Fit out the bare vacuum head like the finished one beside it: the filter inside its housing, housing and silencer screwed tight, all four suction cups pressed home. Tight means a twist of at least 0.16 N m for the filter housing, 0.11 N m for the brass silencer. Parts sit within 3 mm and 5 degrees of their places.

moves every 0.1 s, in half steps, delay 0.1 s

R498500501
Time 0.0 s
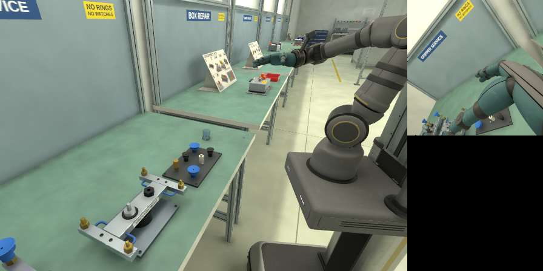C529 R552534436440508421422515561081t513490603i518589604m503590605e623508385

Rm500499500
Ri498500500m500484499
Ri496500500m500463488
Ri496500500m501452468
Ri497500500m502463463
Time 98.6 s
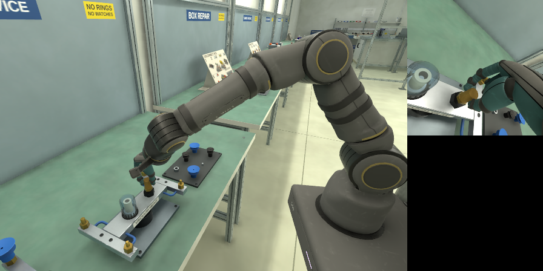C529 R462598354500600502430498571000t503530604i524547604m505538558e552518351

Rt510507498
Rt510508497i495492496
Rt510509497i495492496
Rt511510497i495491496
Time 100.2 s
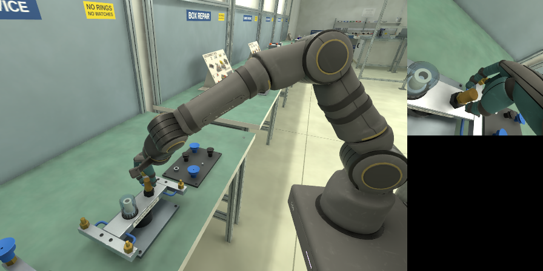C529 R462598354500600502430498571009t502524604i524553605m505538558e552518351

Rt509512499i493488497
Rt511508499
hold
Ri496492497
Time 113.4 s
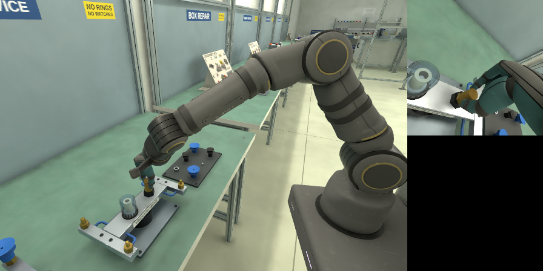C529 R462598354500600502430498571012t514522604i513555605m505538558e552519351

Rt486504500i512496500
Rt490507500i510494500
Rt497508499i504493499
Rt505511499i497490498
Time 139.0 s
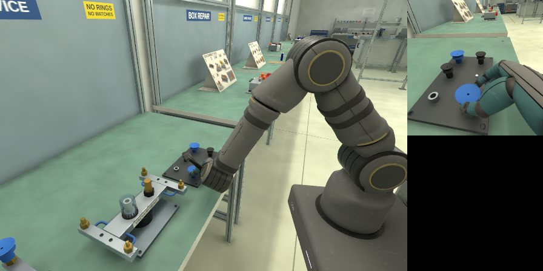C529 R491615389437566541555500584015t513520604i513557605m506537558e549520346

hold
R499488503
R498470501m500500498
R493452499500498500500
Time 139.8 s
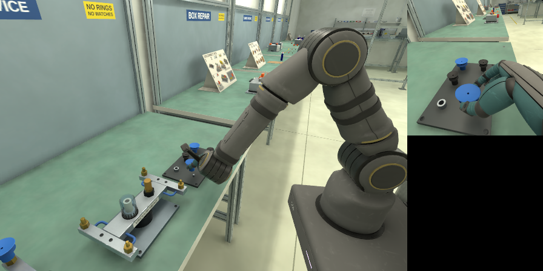C529 R488606388436566539553500585015t513520604i513557605m506537553e555516346

R414430442500474500500
R408438433500472500500t501507498i501492498m500501499
R405448426501472502500t501509498i501490497
R405458421501470502500t501511498i501488497
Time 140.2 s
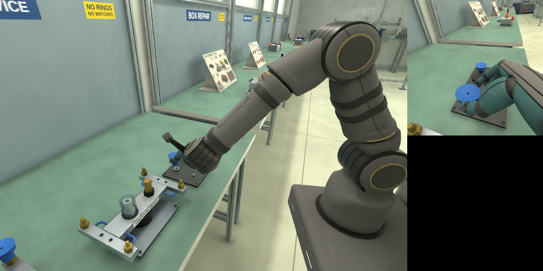C529 R475594379432567531541500591014t513520604i513557605m506537553e557514344

R404466415501470502500t501513497i501487496
R407474412500468500500t501515496i502486496
R409480406500470500500t501516495i502484495
R414486402500470500500
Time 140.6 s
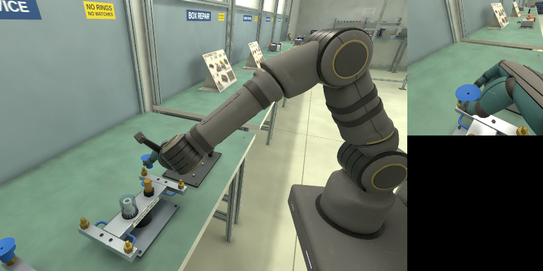C529 R459588365428566519526500597013t513521604i512556605m506538553e553517342

R417490399499470503500t501515496
R421498395499468503500i503485495
R425506393499468503500
R430516395500470500500
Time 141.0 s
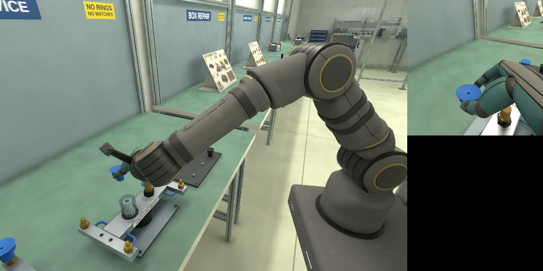C529 R445586348425566507509500600012t513522604i513555605m506538553e547522339

R437524401500472500500
R452530419500478500500
R468536442498484501500
R482532469
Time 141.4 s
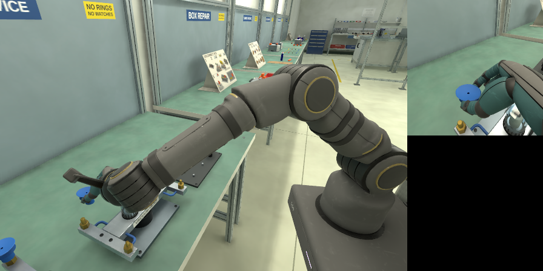C529 R434589331425567495493500600012t513522604i514555605m506538553e540530335

R492522486t501509498i501491498
Rt501505499i500495499
hold
hold
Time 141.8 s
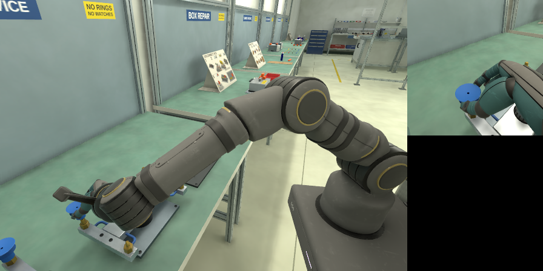C529 R432594327426566492490500599014t513521604i513556605m506538553e538534333

hold
hold
hold
R502498504
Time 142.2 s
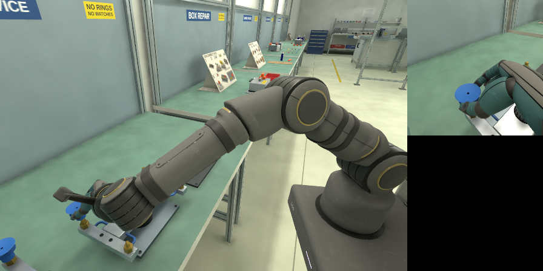C529 R432594327425566492490500599016t513519604i513557605m506538553e538534333

hold
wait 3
R501502502502500504500
R504504500505500511500
R504508500506500513500
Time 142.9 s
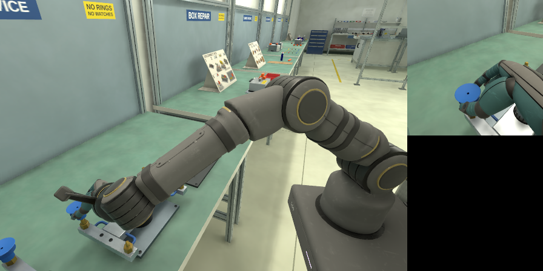C529 R432594327425566492490500599017t513519604i513558605m506538553e538534333

R504510500505500511500
R503510501
R501512502
hold
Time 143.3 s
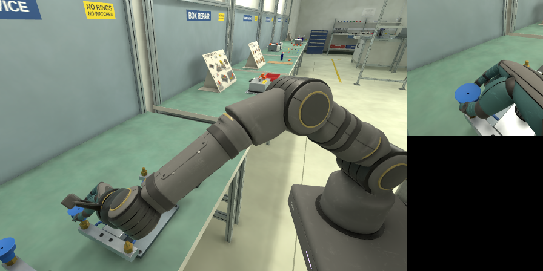C529 R433595327421562494490497599017t513519604i513558605m506538553e538534331

R501506502
hold
hold
Rt498509498i501491498
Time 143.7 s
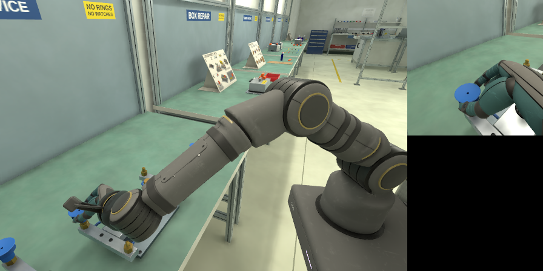C529 R433596327421561494490497599017t514518604i513558605m506538553e538534331

Rt498511498i501489498
Rt499514497i502487496
R498506501t499515496i502485495
R498510501502500499500t500517496i503484495
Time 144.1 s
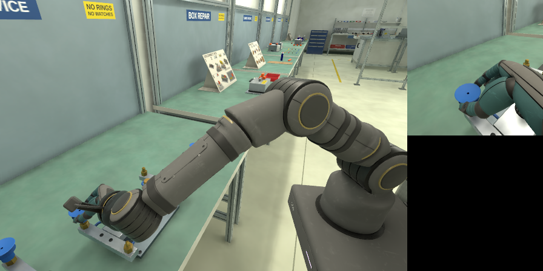C529 R433596327421561494490497599017t514519604i513557605m506538553e538534331

R500512500504500500500t500518495i503483495
R501516502
R499516503506500499500t499518495
R499516503
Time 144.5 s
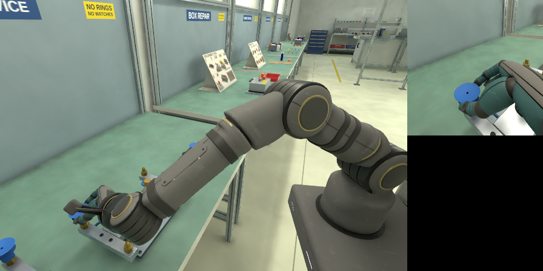C529 R433597327421561495490495599016t514519604i514557605m506538553e537535331

R499518503506500499500
R499522503
R496524502506500499500
R496526502
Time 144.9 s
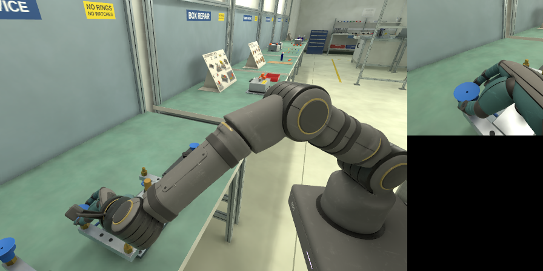C529 R433598327421561497490492599016t517519604i515557605m506538553e537536330

hold
Rt494517496
hold
hold
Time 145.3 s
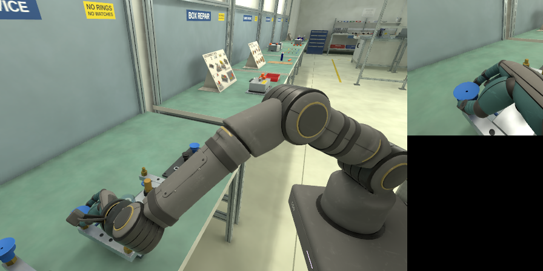C529 R433599327420560498490490599016t518519604i515557605m506538553e537537329

R496512502497500497500t496517496
R497506503492500497500
R497500503488500497500
R497494503488500497500
R497494503490500498500
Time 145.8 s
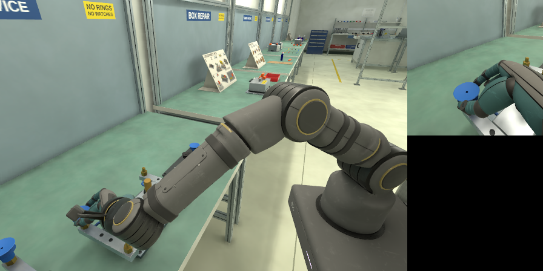C529 R433599327421561495490495599016t517519604i515557605m506538553e537536330

Rt499518495
Rt500515497i500486496
Rt501517496i501484495
Rt501512497i500489497
Rt502508498i501493498
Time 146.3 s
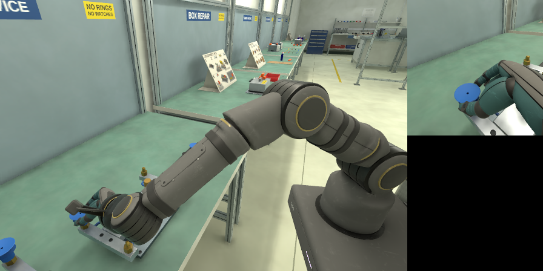C529 R433599327421561493490498599017t514518605i513557605m506538553e537535331

Rt501504499i501496499
Rt500501500i501500500
Rt500499500i500501500
Rt500499500i500501500
Rt500498500i500502500
Rt500498500i500502500
Rt500496500i500504500
Rt500498500m500500501
Rt499500500i500503500m500499505
